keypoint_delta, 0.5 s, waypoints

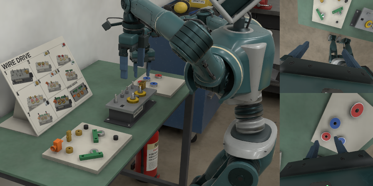R 28 738 1853, 0 100 0, 96 0 29, 50. L -11 470 1228, 0 100 0, 42 0 91, 110. Base. Camera 791, 1 41 91, 100 -3 0

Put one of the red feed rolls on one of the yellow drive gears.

R501513500499500501499500501 L500500500 B500500500
